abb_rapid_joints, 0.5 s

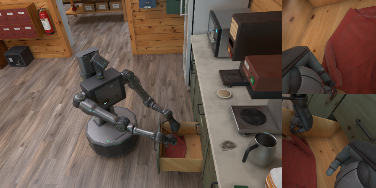R joints 70 -13 24 39 -69 -67, 731 189 411, 3 2 -100, 4 100 2, 17, tips 18 31 148, 18 80 149, 8 52 89, -12 48 78, -25 47 71. L joints 8 22 98 11 -84 10, 548 422 243, -25 9 -96, -96 -15 24, 0, tips 18 -46 149, 20 -63 150, 8 -54 75, -12 -51 66, -26 -50 60. Torso joints 294. Camera 1554 -623 1947, -64 44 -63, 63 77 -10
T_ROB_R: MoveAbsJ [69.9,-13.3,24.3,38.8,-68.7,-66.9], vmax, fine, tool0;
T_ROB_R: g_MoveTo 17.0;
T_ROB_R: Set_thumb [18.0,31.2,147.7];
T_ROB_R: Set_index [18.2,80.0,149.0];
T_ROB_R: Set_middle [7.7,51.9,88.9];
T_ROB_R: Set_ring [-11.6,47.5,78.4];
T_ROB_R: Set_little [-25.0,46.7,71.2];
T_ROB_L: MoveAbsJ [8.5,21.6,98.5,10.5,-84.3,10.2], vmax, fine, tool0;
T_ROB_L: g_MoveTo 0.0;
T_ROB_L: Set_thumb [17.8,-46.4,149.2];
T_ROB_L: Set_index [19.6,-62.8,149.9];
T_ROB_L: Set_middle [8.0,-54.0,74.8];
T_ROB_L: Set_ring [-12.0,-50.9,66.3];
T_ROB_L: Set_little [-26.0,-49.7,60.5];
Set_torso [293.6];

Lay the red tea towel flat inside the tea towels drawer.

T_ROB_R: g_MoveTo 17.4;
T_ROB_R: Set_thumb [18.2,31.3,147.8];
T_ROB_R: Set_index [18.0,80.7,148.7];
T_ROB_R: Set_middle [7.6,51.9,88.9];
T_ROB_R: Set_ring [-11.6,47.2,77.6];
T_ROB_R: Set_little [-24.7,46.8,71.4];
T_ROB_L: MoveAbsJ [10.4,20.8,91.9,15.4,-88.4,6.3], vmax, fine, tool0;
T_ROB_L: g_MoveTo 0.3;
T_ROB_L: Set_thumb [18.8,-64.3,143.3];
T_ROB_L: Set_index [22.2,-46.6,144.3];
T_ROB_L: Set_middle [8.1,-54.0,74.8];
T_ROB_L: Set_ring [-12.6,-50.7,66.4];
T_ROB_L: Set_little [-25.1,-48.8,61.1];
